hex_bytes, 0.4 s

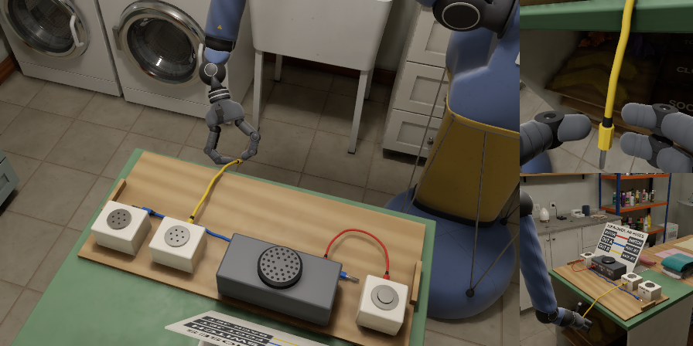R -56 1077 930, 27 61 -74, -95 30 -10, 27, tips 0 -26 158, 15 23 160, -15 24 160. Base. Camera 1858, 0 77 64, 100 -1 0

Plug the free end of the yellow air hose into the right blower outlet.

7F380483E800800800D2B800800800800800800800800800800800800
